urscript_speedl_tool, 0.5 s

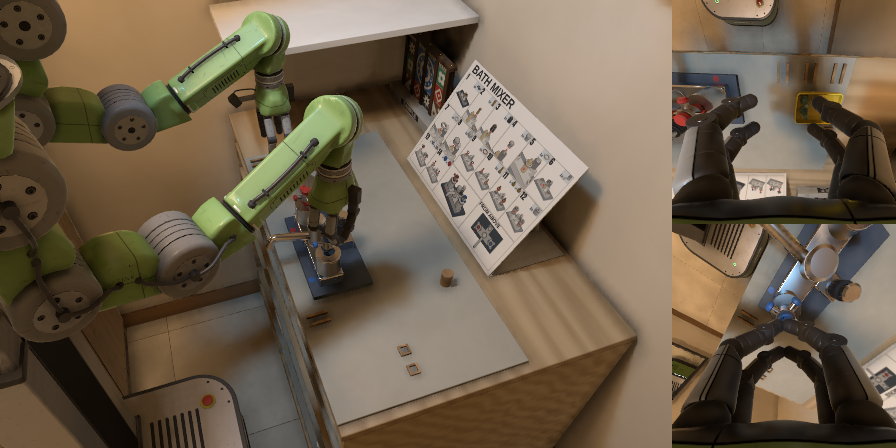R -4 730 679, 0 100 0, 57 0 82, 0, tips 19 -6 146, 18 6 147, -18 6 147, -18 -6 147. L -138 731 968, 0 100 0, -32 0 95, 59, tips 18 38 147, 18 -37 146, -18 -37 147, -18 38 146. Base. Camera 896, 0 72 69, 100 0 0

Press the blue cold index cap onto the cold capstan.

speedl(in_tool([0.001, 0.000, 0.033, 0.00, 0.00, 0.00]), a=5) # right
rq_move(255) # right
set_thumb([0.000, 0.050, -0.043]) # right
set_index([0.000, -0.062, -0.068]) # right
set_middle([0.000, -0.061, -0.070]) # right
set_ring([0.000, 0.062, -0.070]) # right
speedl(in_tool([0.000, 0.000, 0.000, 0.00, 0.00, 0.00]), a=5) # left
rq_move(133) # left
set_thumb([0.000, 0.000, 0.000]) # left
set_index([0.000, 0.000, 0.000]) # left
set_middle([0.000, 0.000, 0.000]) # left
set_ring([0.000, 0.000, 0.000]) # left
set_base([0.000, 0.000, 0.000])
